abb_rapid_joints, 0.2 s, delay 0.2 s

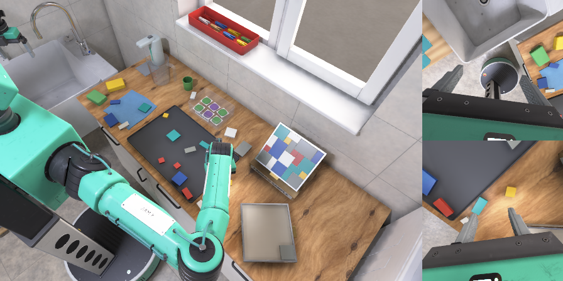R joints 51 98 -67 122 -94 74 -19, 378 -514 94, 0 0 -100, 70 -71 0, 59. L joints 106 98 -80 123 -77 112 -116, 348 506 304, 0 0 -100, 59 -80 0, 110. Torso joints 695. Base. Camera -38 -731 1065, 48 29 -83, 52 -85 0
T_ROB_R: MoveAbsJ [50.8,97.9,-66.5,121.7,-94.0,74.1,-19.0], vmax, fine, tool0;
T_ROB_R: g_MoveTo 58.7;
T_ROB_L: MoveAbsJ [105.7,97.8,-80.3,123.3,-77.2,112.2,-115.7], vmax, fine, tool0;
T_ROB_L: g_MoveTo 110.0;
Set_torso [695.1];
Set_base [0.0,0.0,0.0];

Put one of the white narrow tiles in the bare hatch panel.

T_ROB_R: MoveAbsJ [51.3,85.4,-62.5,129.4,-99.5,83.3,-5.7], vmax, fine, tool0;
Set_base [0.0,0.1,0.0];
